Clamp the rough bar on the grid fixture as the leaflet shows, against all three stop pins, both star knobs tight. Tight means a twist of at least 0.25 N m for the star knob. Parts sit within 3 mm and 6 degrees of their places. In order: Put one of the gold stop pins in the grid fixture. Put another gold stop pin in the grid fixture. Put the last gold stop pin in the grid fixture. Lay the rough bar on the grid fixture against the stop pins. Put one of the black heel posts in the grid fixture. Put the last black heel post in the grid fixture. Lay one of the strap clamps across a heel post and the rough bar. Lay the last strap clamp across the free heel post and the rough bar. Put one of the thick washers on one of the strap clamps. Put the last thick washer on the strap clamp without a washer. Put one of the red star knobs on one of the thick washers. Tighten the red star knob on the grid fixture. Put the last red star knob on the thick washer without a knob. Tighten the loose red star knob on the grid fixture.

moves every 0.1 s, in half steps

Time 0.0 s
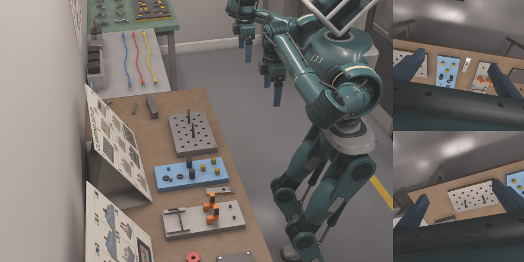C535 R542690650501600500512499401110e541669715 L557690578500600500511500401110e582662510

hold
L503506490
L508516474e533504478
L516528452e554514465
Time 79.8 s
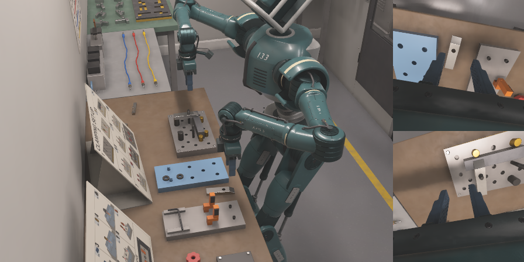C535 R489728664501600499517499401035e487675737 L522745550500600500510500400042e584688506

R498462613 L476596510501506502500
R501468616 L488576502e477512501
R503472620 L495552498e488508502
R501476616 L499526496498500501500
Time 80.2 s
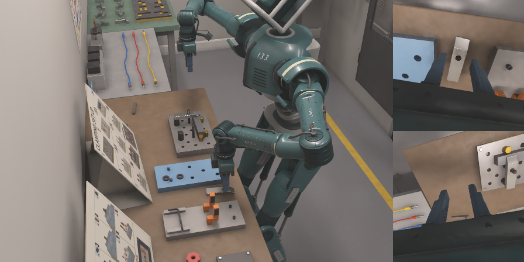C535 R489720688501600499517499401035e508681758 L518762551500600500507500400042e578692507

R500478606
R498482581
R498486556
R497492528
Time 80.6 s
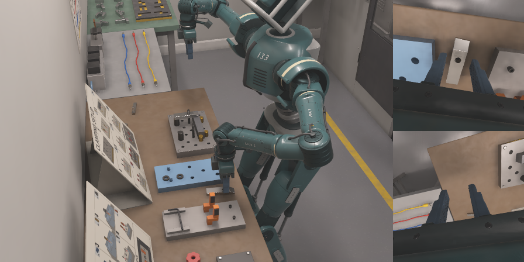C535 R489716706501600499517499401035e523687766 L518763551500600500507500400042e578692507

hold
hold
hold
L499512498
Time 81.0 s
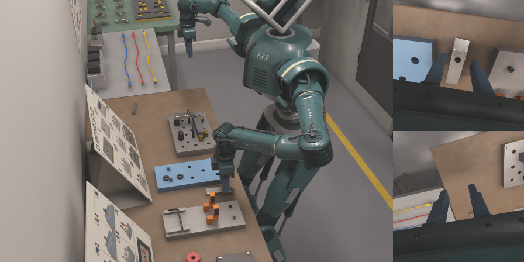C535 R489716707501600500517499401035e524688766 L518763551500600500507500400042e578692507

L499524498
L499528498
L500524500
L500514500
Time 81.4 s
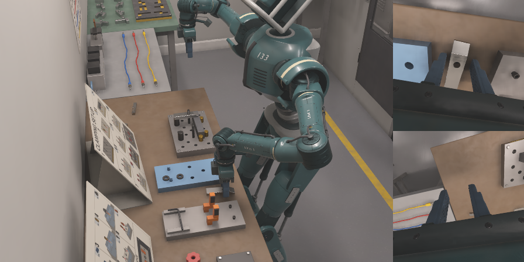C535 R489716707501600500517500401035e523688766 L518768550500600500507500400042e577694507

L500506500
hold
L500500500500500500472
hold
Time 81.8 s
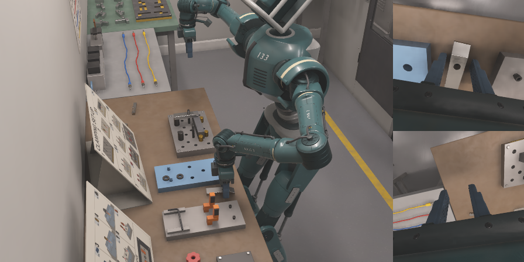C535 R489716707501600500517500401035e523688766 L518769550500600500507500400041e577694507

hold
hold
hold
hold
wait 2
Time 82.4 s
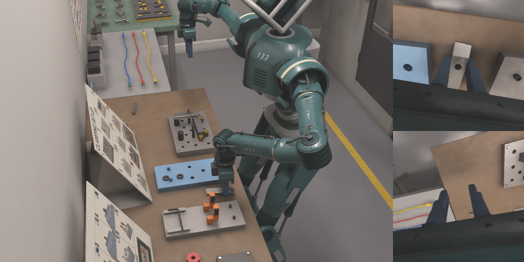C535 R489716707501600500517500401035e523688766 L518769550500600500507500400025e577694507

L500480500
L498460505
L491442524501500502500
L484436546
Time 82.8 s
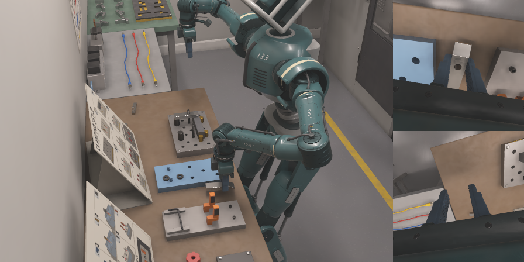C535 R489716707501600500517500401035e523688766 L518762552500600500507500400025e577692507

L476440567500498500500
L471448582500496500500e414480514
L470456591500496500500
L470462591500496500500
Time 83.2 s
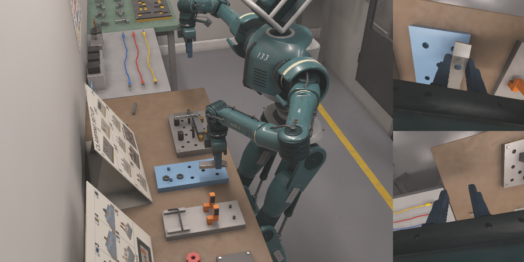C535 R489716707501600500517500401035e523687766 L512750569500600499509499400025e561689510

L468466591500496500500
L465466594500496500500
L463470595503496501500e409482554
L460474594503496501500e415480561
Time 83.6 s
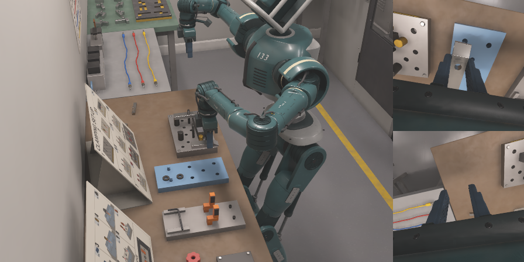C535 R489716707501600500517500401035e523687766 L505743589500600499512499401025e540686521

L461478591501496502500
L463480591500496500500
L465480594500496500500
L465484596501496502500
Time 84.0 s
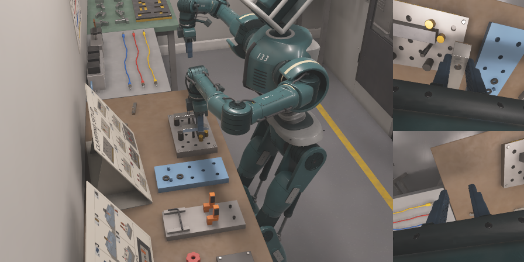C535 R489716707501600500517500401035e523688766 L497739609500600499515499401025e524683537

L470498580
L478514558501498502500
L487526530
L493528511
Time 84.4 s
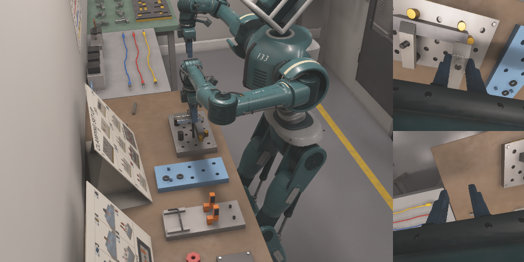C535 R489716707501600500517500401035e523688766 L492741622500600499517499401025e516684549

L498518501
hold
hold
L504500501
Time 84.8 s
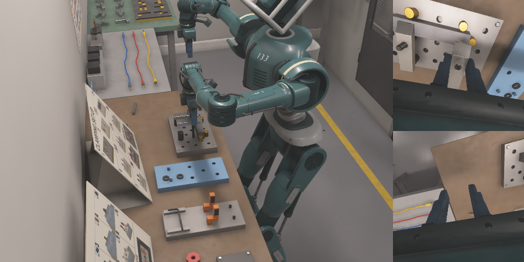C535 R489716707501600500517500401035e523688766 L492744622499600500517500401025e516686549

L504504501
L504508501500498500500
L502512499
L500520500e499504503
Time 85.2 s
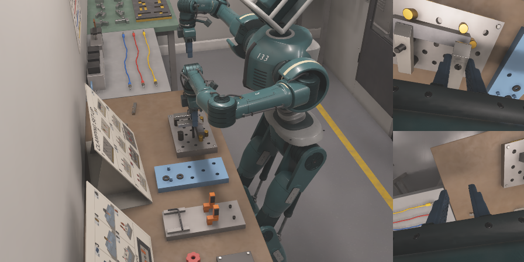C535 R489716707501600500517500401035e523688766 L493746622499600500518500402025e516687549

L503528501e499508498
L503530501e498512505
L503528503
L503522503
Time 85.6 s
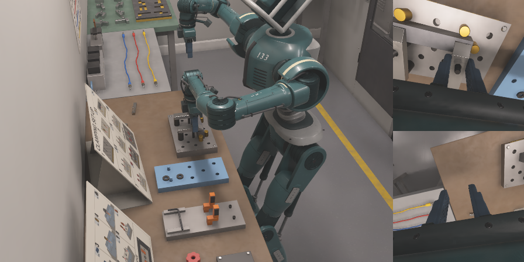C535 R489716707501600500517500401035e524688766 L493753622499600499518500402025e515689549

L503510501
hold
hold
hold
L504504501500500500514
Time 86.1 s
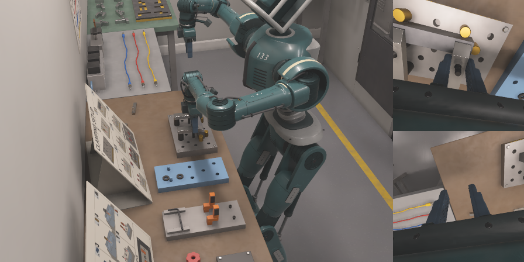C535 R489716707501600500517500401035e524687766 L493753622500600500518500402027e515690550

L504504501500500500510
L500502500
hold
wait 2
L499478498
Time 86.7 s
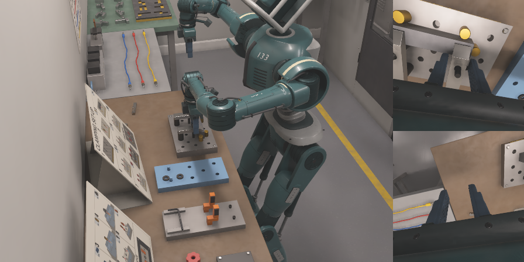C535 R489716707501600500517500401035e524687766 L493754623500600500518500402035e515690550

L499456498
L497440499
L497440497500502500506
L495450479
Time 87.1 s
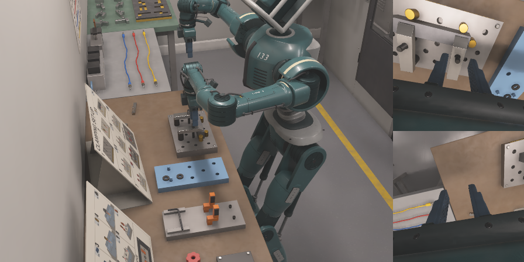C535 R489716707501600500517500401035e524687766 L493743622499600500517500402038e516685549

L491464456500504500500
L486482429500506500500
L484496408500508500500
L482510396499508498500e550506435
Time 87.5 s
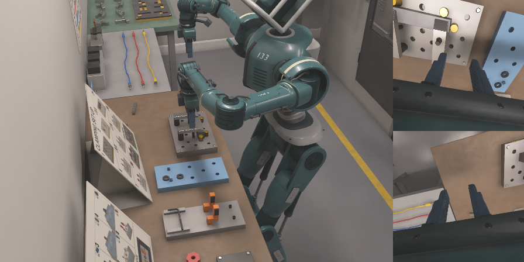C535 R489716707501600500517499401035e524688766 L490738608499600500513500401041e522683538

L480520393499508498500e553508438
L478526391500508500500e553514444
L477530394500508500500e551516451
L476534398498508501500e544516462
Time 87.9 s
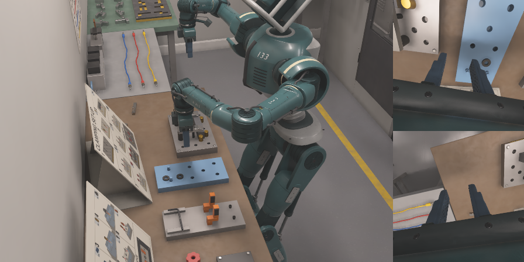C535 R489716707501600500517499401035e524687766 L485743586500600500507500400041e533686526

L480542403498508501500e540520467
L481554413500508500500e532526476
L484562427500506500500e524524483
L490560457
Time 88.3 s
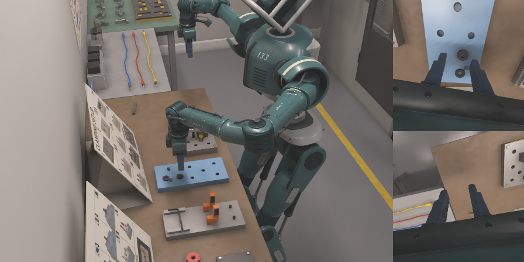C535 R489716707501600500517500401035e524687766 L481754567500600500502500400041e540691520

L492548484
L496526499
hold
L500500500
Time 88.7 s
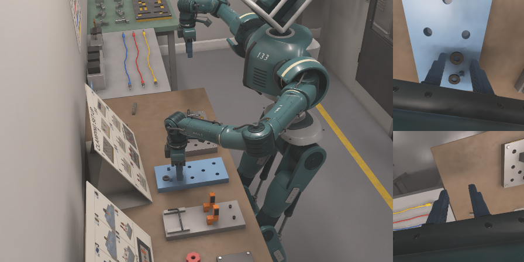C535 R489716707501600500517500401035e524687766 L480760565500600500501500400041e540694521

hold
L500502500
L499512503
L497522503
L497518503
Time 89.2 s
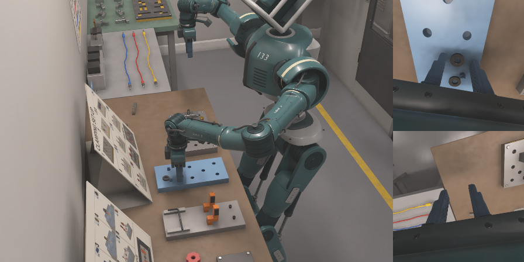C535 R489716707501600500517500401035e524687766 L480763565500600500502500400041e540695521

L499506503500502500500
L501500502
L500500500500500500472
L500500500
